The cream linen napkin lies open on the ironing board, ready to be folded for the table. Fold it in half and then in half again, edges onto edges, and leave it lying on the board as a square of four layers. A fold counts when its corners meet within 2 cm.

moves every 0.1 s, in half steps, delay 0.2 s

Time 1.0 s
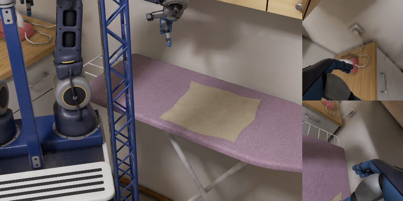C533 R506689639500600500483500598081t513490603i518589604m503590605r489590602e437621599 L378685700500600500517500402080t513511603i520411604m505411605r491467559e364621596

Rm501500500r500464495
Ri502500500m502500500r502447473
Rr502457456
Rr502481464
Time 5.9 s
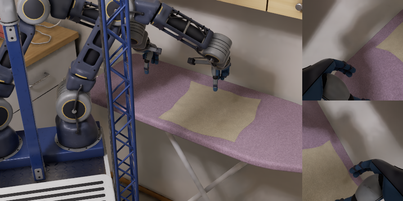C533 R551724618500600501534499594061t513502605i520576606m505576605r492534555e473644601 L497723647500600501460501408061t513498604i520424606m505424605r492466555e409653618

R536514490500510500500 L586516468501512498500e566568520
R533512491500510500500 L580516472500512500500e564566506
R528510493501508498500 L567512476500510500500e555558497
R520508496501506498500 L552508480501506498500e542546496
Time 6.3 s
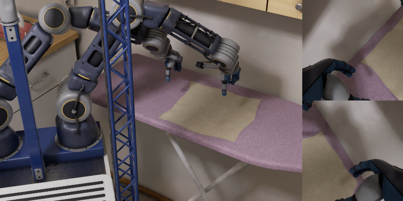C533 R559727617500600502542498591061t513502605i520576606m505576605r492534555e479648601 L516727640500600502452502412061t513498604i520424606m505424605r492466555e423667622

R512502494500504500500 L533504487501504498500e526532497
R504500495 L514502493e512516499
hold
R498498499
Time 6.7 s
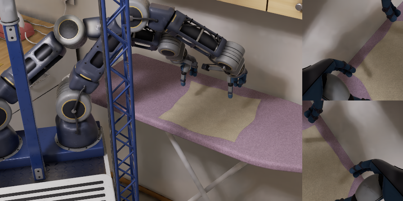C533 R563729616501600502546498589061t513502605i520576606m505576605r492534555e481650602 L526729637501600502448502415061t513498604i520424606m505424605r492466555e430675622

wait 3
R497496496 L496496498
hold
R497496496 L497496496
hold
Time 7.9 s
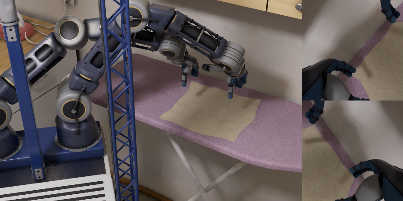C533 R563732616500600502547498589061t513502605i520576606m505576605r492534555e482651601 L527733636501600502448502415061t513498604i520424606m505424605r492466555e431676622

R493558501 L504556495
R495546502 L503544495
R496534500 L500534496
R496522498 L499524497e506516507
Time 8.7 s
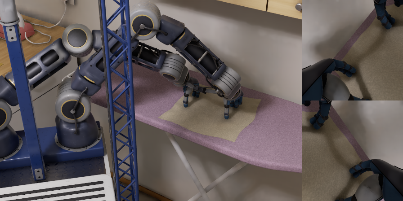C533 R562751617501600502546498589062t513502604i520576606m505576605r492534555e489655600 L528751636502600501447502415062t512498604i520424606m505424605r492466555e434683624

L499508497
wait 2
Rt499501500 L499506497
R497504496t499506500i500497499m500495500 L499504497t501493501i500503500m500505501
Rt500506500 Lm500505500
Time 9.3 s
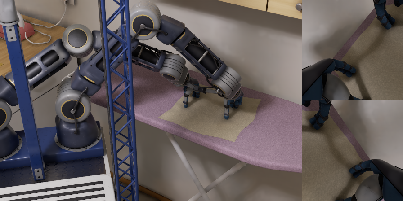C533 R562751617500600501546499589062t513502604i520576606m505576605r492534555e489655601 L528751636502600501447501415062t512498604i520424606m505424605r492466555e434683624

Ri500496500 Li500503499
R498504499t500506500i500494500m500495500 L498504499t501495500i500503500m500505500
Rt500507500i500494500m500495500 Li500504500m500505500
Ri500495500 Li500505500m500505500
Rt500502500i500495500m500495500 Lt501494500i500505500m500505500
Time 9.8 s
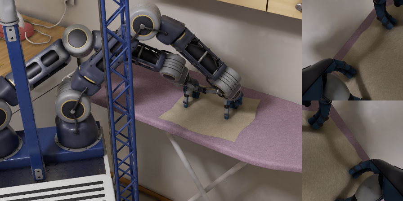C533 R561751617500600501546499589056t513503604i520570605m505573605r492534555e489655601 L528751636501600501447501415056t512497604i520428605m505429605r492466555e434683624

Ri500495500m500495500 L498504499i500505500m500505500
Ri500495500m500495500 Li500505500m500505500
Ri500496500m500495500 Lt500493500i500505500m500505500
Ri500495500m500495500 Li500505500m500505500
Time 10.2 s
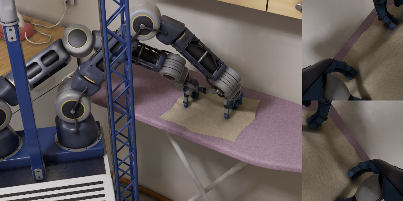C533 R562751617501600502546498589050t513503604i520563605m505568605r492534555e489655601 L528751636501600501447502415049t512496604i520435605m505434605r492466555e434683624

Rm500495500 Lt500498500i500505500m500505500
Ri500495500m500495500 Li500505500m500505500
Ri500495500m500495500 Li500506500m500505500
Ri500495500m500495500 Li500506500m500505500
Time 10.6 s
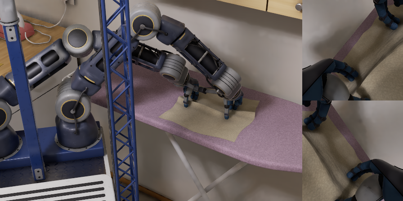C533 R562751617501600502546498589047t513503604i520560605m506564605r492534555e489655601 L528751636502600501447502415044t512495604i520439606m505438605r492466555e434683624

Ri500496500m500495500 Li500507500m500505500
Ri500499499m500495500 Li500502499m500505500
Rm500495500 Lm500505500
Rm500495500 Lm500505500
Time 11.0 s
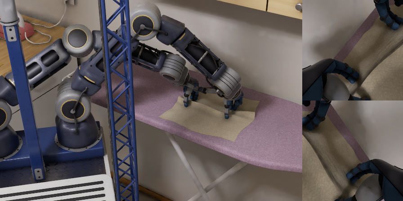C533 R562751617501600502546498589042t513504604i520559606m506558605r492534555e489655600 L528751636502600502448503415039t512495604i520441606m505444605r492466555e434683624

Ri500501500m500495500 Lm500505500
Rm500495500 Lm500505500
Rm500495500 Lm500505500
Ri500501500m500495500 Li500499500m500505500
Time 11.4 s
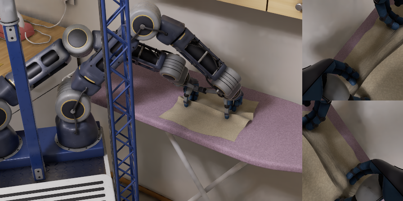C533 R562751617501600502546498589039t513504604i520558605m506553605r492534555e489655601 L528751636502600501447502415035t512494604i520443605m505449605r492466555e434683624

Rm500495500 Lm500505500
Rm500495500 Lm500505500
Ri500501500m500495500 Lm500505500
Rm500495500 Lm500505500
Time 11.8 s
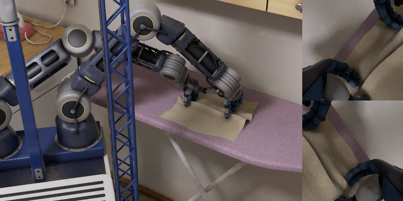C533 R562751617501600502546498589037t513504604i520559605m506549605r492534555e489655601 L528751636502600502447502415033t512494604i520442605m505454605r492466555e434683624

Rm499495500 Lm500505500
Rt500512500i500497500m499497499 Lt501489500i500502500m500502499
R497504496t501527497i499489498m499492495r500500498 Lt502474497i499510498m499508495r500500498
Rt503541490i498483495m499486491 Lt504460490i498517495m498513491
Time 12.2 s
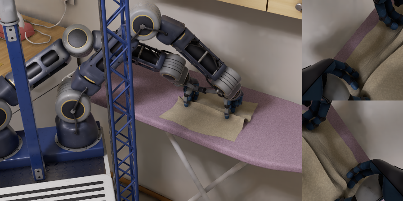C533 R562751617501600502546498589035t513504604i520560605m505544605r492534555e489655600 L528751636502600502447502415031t512494604i520442605m505460605r492466555e434683624

Rt504542487i498482494m498485491r500500497 Lt505459485i498518493m498516490r500500497
Rt503529488i498486495m498487494 Lt503471487i498514495m498512493
Ri499489497m498486494r500500498 Li498511496r500500498
Rt502526487i498489496m498485492r500500498 Lt500477489i498512496r500500498
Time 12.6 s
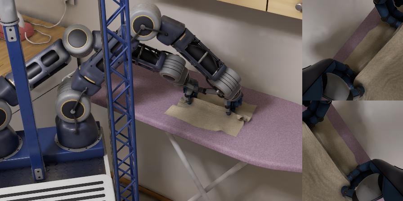C533 R561751617500600502546498589000t515528602i519545601m505536601r492534553e489656600 L528751636502600501447502415000t517469601i519455602m504467601r492466553e434683624

Rt502528486i498488495r500500498 Lt500479489i497516494m499503498r500500498
Rt502530485i498487495r500500498 Lt500479488r500500498
Ri499487495r500500498 Lt500478487i495517493r500500498
Rt502531484i500486494r500501498 Lt500477487r500499498
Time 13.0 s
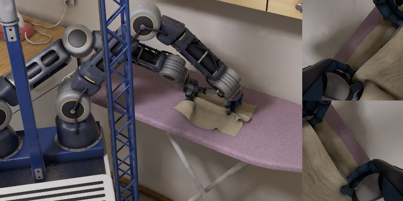C533 R562751617501600502546498589000t515528603i516542602m505535603r492534550e489655600 L528751636502600502447502415000t518465601i522454604m503476596r492466550e434683624

Ri499486493 Li494517492
Rt502532483r500501499 Lt501477487i497519491r500499499
Rt502533483r500501499 Lr500499499
Lt500476486
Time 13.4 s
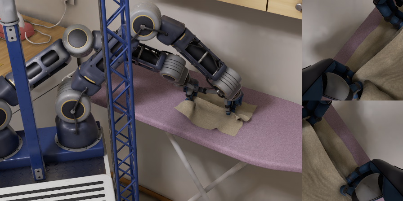C533 R562751617501600502546498589000t516527603i518541603m505535603r492535548e489655600 L528751636502600502447502415000t517465601i520454605m503476596r492465548e434683624

Ri497486493r500501499 Lr500499499
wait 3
Ri497486492
hold
hold
Rt501529486i498490495m498491493 Lt499480490i496514494m501496502r500500501
Rt498508498i501509502m501512502r500499503 Lt497501501i499496501m503476510r500501504
Rt497482502i502529503m501531504r500498506 Lt496525504i501478502m504458511r500502506
Rt496471502i502534502m500539503r500499506 Lt496536504i502467500m502450509r500500506
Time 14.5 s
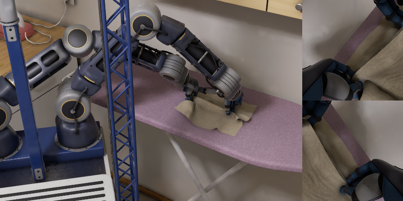C533 R562751617500600502546498589000t516528603i519542604m505537603r492536548e489656600 L528751636502600501447502415000t517464601i518453605m503473597r492464548e434683624

Rt497466500i500535500m499535500r500499505 Lt495539500i501465498m500457502r500501505
Rt498471497i499530496m498529497r500499503 Lt498526498i500472496m498467496
Rt499475495i500511498m499513498 Lt498521496i500491498m499485497
Rt501481495i501500500m500502500r500500501 Lt499514497i500502501m500499500
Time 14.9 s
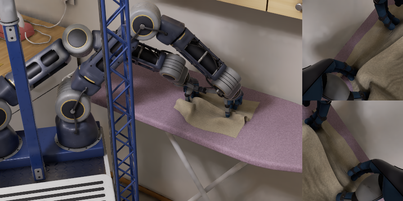C533 R562751617501600502546498589057t513507605i520577606m505576606r492534554e489655601 L528751636502600501447502415060t513494605i520420605m505423606r492466554e434683624

Rt500495499i501494501m501497501 Lt500509498i500506502m501506502
Rt500515504i500492502m501493502r500500499 L499500497502500501500t501499501m501504502
Rt500527504i499490501m501488501r500500497 Lt501486503i500507501m500506501r500500499
Rt500508502i499500500m500495501r500500501 Lt501475503i500510501m500510501r500500497
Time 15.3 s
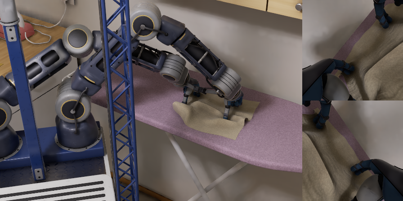C533 R562751617501600502546498589081t513488602i520581605m505585604r492534555e489656600 L528751636501600502447502415080t512510602i520418605m505415604r492466555e434683624

Rt500511501i500498500m500498500r500500501 Lt501467500i499513500m500514500
Rt501517500i500494500m500496500r500501499
Rt501514501i500493500m500497500r500500497 Lt501482499r500500498
Rt501510501i500497500m500498500 L499506502t501487498i500508499m500508499r500500498
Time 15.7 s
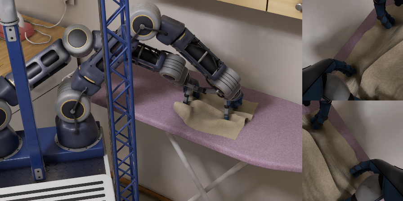C533 R562751616501600502546498589065t512499605i520576606m505578605r492534555e489655600 L528751635501600501447502415051t512492605i519431606m505427605r492466553e434683624

Rt501507500i500499500m500499500r500500498 Lt501493498r500500498
Rt501506500r500500498 Lt501496499m500505500r500500498
Rt501505500i500501500m500501500r500501498 Lt500518500i501486500m500490501r500500505
Rt501504500r500501499 Lt501527500i501481500m500484501
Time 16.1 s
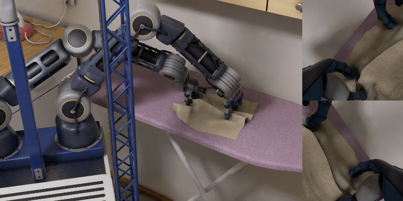C533 R562751616501600501546499589058t512502605i519570606m505575605r492534552e488655601 L528751636501600501447501415030t512480604i519439605m505436604r492466550e434683624

Rm500501500r500500501 Lt501530499
Rt501504500 Lt501526497
Rr500499502 Lt501517496
Rr500500502 Lt500509497
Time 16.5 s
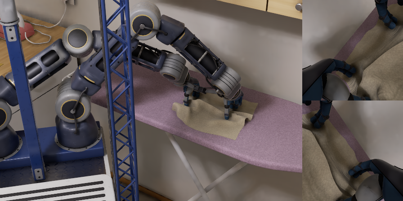C533 R562751617501600501546498589058t512502604i519570606m505575605r492535551e488655601 L528751636501600501447502415069t513503604i520422605m505421605r492466555e434683624

Lt499494501
Lt499488503
Rr500500501 Lt499488503m501498501
Rt501503500 Lt500492502
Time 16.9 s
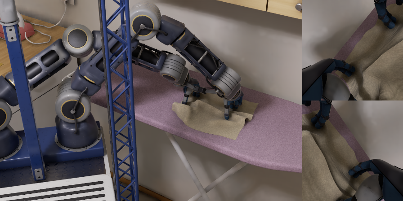C533 R562751617501600502546498589059t512502604i519570606m505575605r492534553e488655600 L528751636501600502447502415077t513511602i520421605m505421605r492466556e434683624

Lt500493501
Rr500500501 Lt500493501m501498500
Rt501504501 Lt500493501
Lt500493501
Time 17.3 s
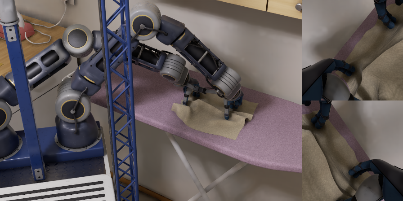C533 R562751617501600502546498589059t512502604i519570606m505576605r492534554e489655600 L528751636501600502447502415071t512504604i520421605m505420605r492466556e434683624

hold
R497498501 L498498499t501493501
R497482501 L498482499t501493501
R499462497 L498462499500502500500
R499442488t500494500i500509500m500504500r500500501 L495442496500510500500t500501500m500501500
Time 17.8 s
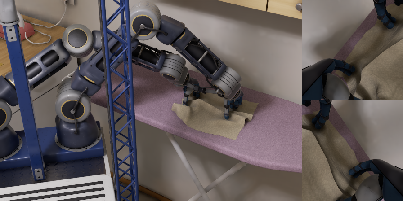C533 R561750617500600502546498589057t513504605i519571606m505576605r492534554e488655601 L528750636501600501447502415066t513498605i520421605m506419605r492466556e433682624

R498440481t500507500i500492500m500490500 L487438494502516501500t500493500i500511501m499509500
R497454474t500509499i500491499m500488500 L482452491502522501500t500491499i500514500m499512500
R495472464t500509499i500492499m500488500 L476470484500526500500i500512500m500512500
R491482454t500509500i500489500m500488500 L469478481500528500500t500491500i500511500m500512500
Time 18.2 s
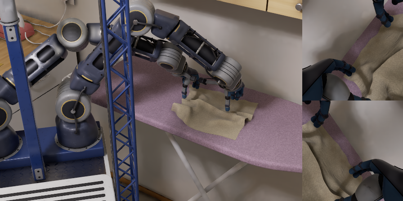C533 R561739614501600502546498589047t513509605i520567606m505569605r492534555e483651600 L526739635501600502438502421051t513492605i520430606m505426605r492466556e428675625

R489484444t500510500i500488500m500488500 L464480474500530500500t500490500i500512500m500512500
R490488433499500502500t500510500i500488500m500488500 L456484468499534502500t500490500i500512500m500512500e450466525
R490490433t500511500m500494500 L454488467497534501500t500490500i500506500m500512500
R491494440t500501499i500498499m500498499 L459492469497528501500t500491500i500505500m500506500
